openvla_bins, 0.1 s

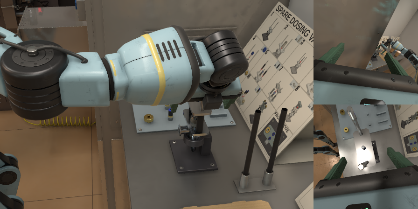R 97 1 848, -8 40 91, 99 -7 12, 110. L -340 -619 1073, 90 35 -25, -40 46 -80, 110. Base. Camera 646, 2 -83 -56

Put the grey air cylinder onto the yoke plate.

128 120 123 129 134 132 255 128 128 128 128 128 128 255 128 128 128
